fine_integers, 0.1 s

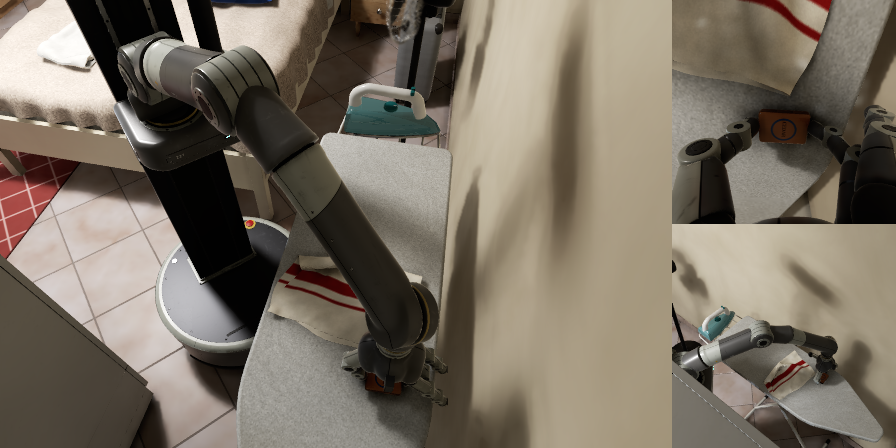R 760 103 903, 0 0 -100, 66 75 0, 64, tips 0 -45 176, 30 109 169, 0 42 178, -30 109 169. Camera 934 -117 1763, -50 32 -81, 54 84 0
76008,10274,90348,11047,29384,10,6392,0,-4499,17564,3034,10940,16917,0,4223,17791,-3034,10931,16905

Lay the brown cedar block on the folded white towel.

76019,10283,91331,11046,29383,13,4900,0,-3199,17364,3034,10401,17293,0,2223,17391,-3034,10231,17305
